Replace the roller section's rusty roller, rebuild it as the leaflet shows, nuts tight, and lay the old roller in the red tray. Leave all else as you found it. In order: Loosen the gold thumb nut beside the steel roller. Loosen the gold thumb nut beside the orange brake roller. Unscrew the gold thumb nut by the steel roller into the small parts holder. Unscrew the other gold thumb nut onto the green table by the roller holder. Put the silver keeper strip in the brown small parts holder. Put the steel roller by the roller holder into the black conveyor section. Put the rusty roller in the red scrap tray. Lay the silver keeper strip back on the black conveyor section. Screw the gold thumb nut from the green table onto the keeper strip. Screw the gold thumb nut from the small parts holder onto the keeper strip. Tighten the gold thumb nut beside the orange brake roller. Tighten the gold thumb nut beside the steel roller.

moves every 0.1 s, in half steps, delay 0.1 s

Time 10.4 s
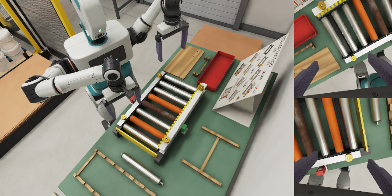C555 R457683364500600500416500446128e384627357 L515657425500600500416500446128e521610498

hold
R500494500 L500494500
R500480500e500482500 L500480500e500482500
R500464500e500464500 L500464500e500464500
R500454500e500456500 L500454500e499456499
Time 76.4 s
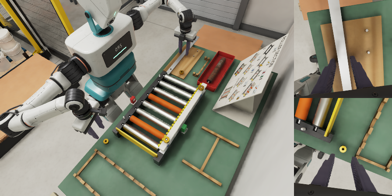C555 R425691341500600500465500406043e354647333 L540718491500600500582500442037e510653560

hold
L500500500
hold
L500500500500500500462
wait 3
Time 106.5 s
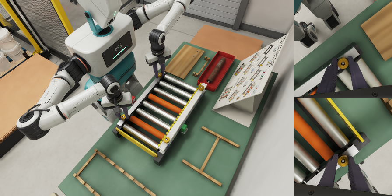C555 R450703365500600500400500500026e387635324 L498703432500600500594500534027e537622495

R500500500501604499500 L500500500500604500500
R500500500500604500500e497490503 L500500500500604500500e506516500
R500500500500602500500 L500500500500604500500
R500500500500602500500 L500500500500604500500
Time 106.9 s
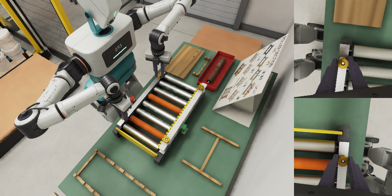C555 R450703365500600500430500571026e386633325 L498703432500600500590500456027e539626494

R500500500500602500500 L500500500500604500500e506514500
R499500501500602500500 L500500500500604500500
R499500501500602500500e497488503 L500500500500604500500
R499500501500602500500 L500500500500604500500
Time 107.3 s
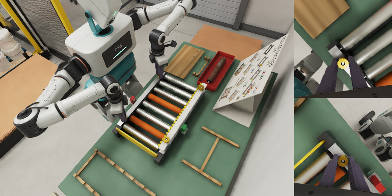C555 R450703365500600500501500600026e386632325 L498703432500600500531500405027e540629494

R499500501500602500500 L500500500500604500500
R500500500500602500500e500490503 L500500500500602500500e503512500
R499500501500602500500 L500500500500602500500
R499500501500602500500 L500500500500604500500
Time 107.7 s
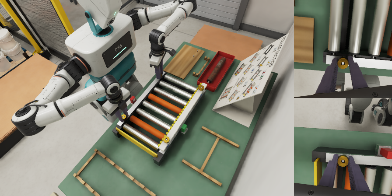C555 R450703365500600500571500570026e386630326 L498703432500600500454500411027e541633494

R499500501500602500500e500488503 L500500500500604500500e503512500
R499500501500602500500 L500500500500604500500
R499500501500602500500 L500500500500604500500
R499500501500604500500 L500500500500604500500
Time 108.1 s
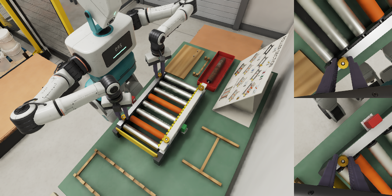C555 R450703365500600500600500499026e386628326 L498703432500600500404500471027e542636493

R499500501500604500500e500486506 L500500500500604500500e501510501
R499500501500594500500 L500500500500596500500
R500500500500558500500 L500500500500560500500
R500500500500520500500
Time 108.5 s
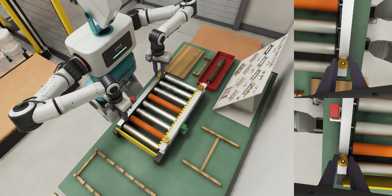C555 R450703365500600500574500433026e386626327 L498703432500600500410500543027e542639493

hold
hold
R499500501500500500510 L500500500500500500510
R499500501500500500509 L500500500500500500508
hold
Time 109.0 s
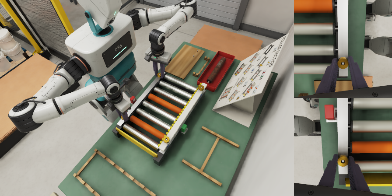C555 R450703365500600500572500430026e386626327 L498703432500600500411500546029e542640493

hold
R501500499500476500500 L500500500500476500500
R501500499500434500500 L500500500500434500500
R500500500500406500500 L500500500500408500500e499484504
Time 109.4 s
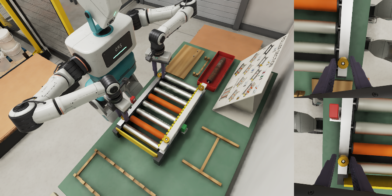C555 R450703365500600500581500441035e386626327 L498703432500600500405500532035e542640493

R500500500500400500500 L500500500500400500500
R500500500500398500500e501504499 L500500500500398500500
R500500500500398500500 L500500500500398500500
R500498500500398500500 L499500501499398501500e496484504
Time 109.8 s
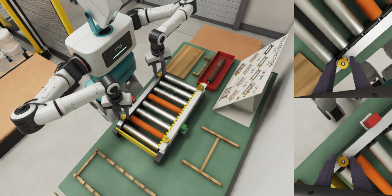C555 R450703365500600500599500515035e386628326 L498703432501600500410501457035e542637493

R500500500500398500500 L499500501499398501500
R500500500500398500500e500508497 L500498500500398500500
R500500500500398500500 L500500500501398501500
R500500500500398500500 L500500500499398501500
